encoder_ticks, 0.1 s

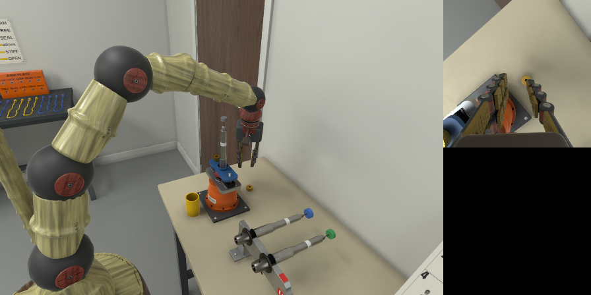R joints -8 15 18 82 9 57 -42, 666 132 958, 12 15 -98, 72 -69 -2, 33. Torso joints 58. Camera 130 -501 1506, 47 72 -51, 84 -54 2
1953,2217,2253,2983,2153,2697,1566,33,58

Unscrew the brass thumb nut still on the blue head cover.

1896,2269,2185,2886,2061,2881,1860,33,58
